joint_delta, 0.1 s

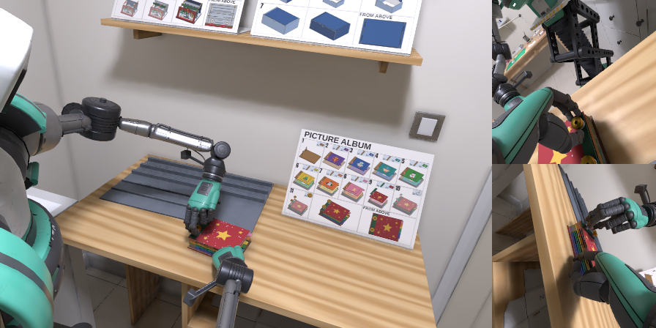R joints 43 18 -67 84 56 -35 -46, 478 123 0, 40 20 -90, 0 98 22, 0, tips 33 78 94, 28 109 121, 6 40 64, -10 37 59, -22 37 54. L joints 78 52 -91 74 118 -92 -118, 438 278 67, -1 -1 -100, 72 69 -1, 23, tips 14 -28 124, 25 -66 125, 5 -66 125, -10 -43 56, -22 -41 51. Torso joints 298. Base. Camera 171 -475 679, 42 78 -45, 89 -44 8

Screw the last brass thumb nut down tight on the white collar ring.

R500499500498497500502500t500500500i500500500m500500500r500500500l500500500 L473605515597545675704507t501504500i499495500m501496500r500501505l501502505 B500500500
